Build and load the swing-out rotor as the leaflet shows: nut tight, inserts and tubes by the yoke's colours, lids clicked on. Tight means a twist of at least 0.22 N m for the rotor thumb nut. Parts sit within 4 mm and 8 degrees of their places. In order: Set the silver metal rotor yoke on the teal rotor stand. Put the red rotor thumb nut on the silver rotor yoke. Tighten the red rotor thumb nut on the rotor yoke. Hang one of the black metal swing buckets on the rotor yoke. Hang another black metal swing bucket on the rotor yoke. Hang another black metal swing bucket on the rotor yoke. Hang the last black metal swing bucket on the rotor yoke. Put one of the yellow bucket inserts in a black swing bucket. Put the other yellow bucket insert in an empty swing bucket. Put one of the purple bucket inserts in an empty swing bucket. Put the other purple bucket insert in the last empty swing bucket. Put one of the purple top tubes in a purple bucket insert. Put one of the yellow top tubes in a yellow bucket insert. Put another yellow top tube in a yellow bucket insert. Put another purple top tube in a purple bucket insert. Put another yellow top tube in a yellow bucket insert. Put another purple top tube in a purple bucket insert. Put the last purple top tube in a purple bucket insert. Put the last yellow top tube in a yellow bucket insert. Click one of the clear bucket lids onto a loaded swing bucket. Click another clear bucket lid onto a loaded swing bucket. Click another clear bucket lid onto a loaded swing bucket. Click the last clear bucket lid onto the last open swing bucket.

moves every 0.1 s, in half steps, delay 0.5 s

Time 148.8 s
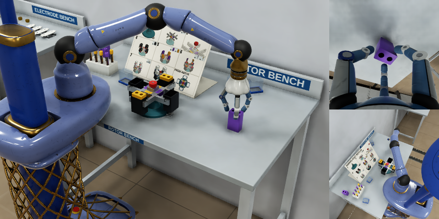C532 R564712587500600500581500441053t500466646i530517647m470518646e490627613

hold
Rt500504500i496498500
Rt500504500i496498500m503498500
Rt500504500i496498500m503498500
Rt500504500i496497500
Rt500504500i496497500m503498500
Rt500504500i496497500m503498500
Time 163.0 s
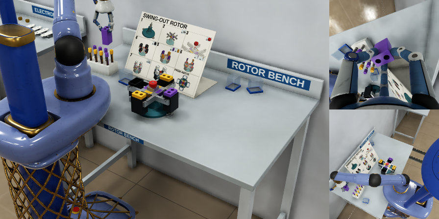C532 R428687743500600501599500514034t500476646i521513646m477513646e398605670

R565498416m512491494
R557510426
R548524438
R530530460
R514526480
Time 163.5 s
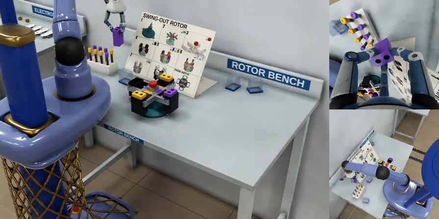C532 R445681720500600501599500514034t500476646i521513646m477513646e402590657

R505518493
hold
hold
hold
B497501500
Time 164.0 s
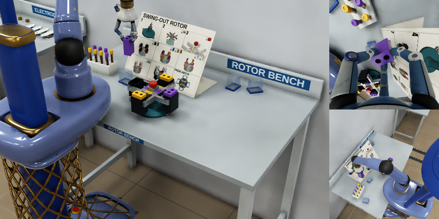C532 R457686704500600500599500514034t500476646i521512646m477513646e408585650

B488504500
B476508500
B465511500
B459513500
B458514499
B459514499
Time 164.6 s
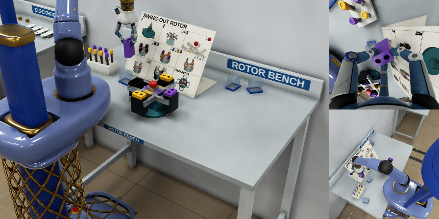C532 R456688702500600500599500514034t500476646i521512646m477513646e407585650

B465512500
Ri489493496m512490494 B475508500
B488504500
hold
hold
